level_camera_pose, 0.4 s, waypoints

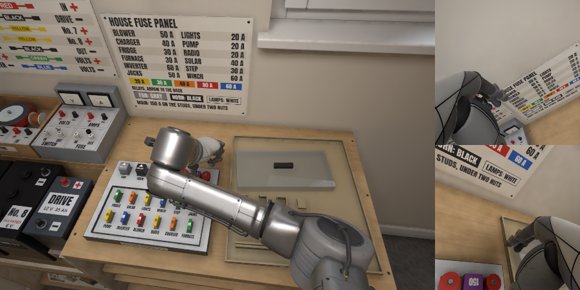R -55 612 441, -1 100 0, 59 1 81, 104, tips 9 -11 133, 26 111 135, 7 111 135, -11 43 71. L -247 92 437, 0 100 0, -2 0 -100, 104, tips 9 10 133, 25 -112 135, 7 -113 135, -11 -113 131. Base. Camera 711, -2 76 65, 100 3 0
R486653360499600500559501581104t500500500i500500500m500500500r500500500 L438523359500600500498500400104t500500500i500500500m500500500r500500500 B500500500

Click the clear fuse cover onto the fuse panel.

R491651361500600500554500584097t501505501i500497500m500496500
